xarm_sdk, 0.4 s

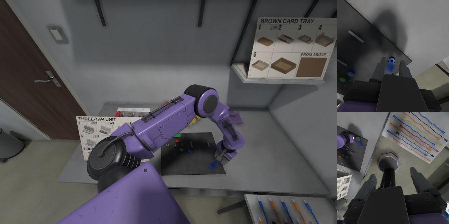R 392 -161 492, 0 0 -100, 0 -100 0, 94. L 538 129 69, 0 0 -100, -7 -100 0, 39. Base. Head 53 45. Camera 99 65 783, 42 56 -71, 80 -60 0
right.set_servo_cartesian([392.0, -161.2, 492.5, -180.0, -0.1, 0.1])
right.set_gripper_position(850)
left.set_servo_cartesian([538.0, 128.6, 68.7, 180.0, -0.1, -3.8])
left.set_gripper_position(351)
base.move(0.0, 0.0, 0.0)
head.move(53.2, 45.3)

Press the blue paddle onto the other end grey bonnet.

right.set_servo_cartesian([392.1, -161.6, 492.4, -179.9, -0.1, 0.1])
left.set_servo_cartesian([534.3, 129.5, 62.4, 180.1, 0.0, -4.4])
base.move(0.1, -0.1, 0.0)
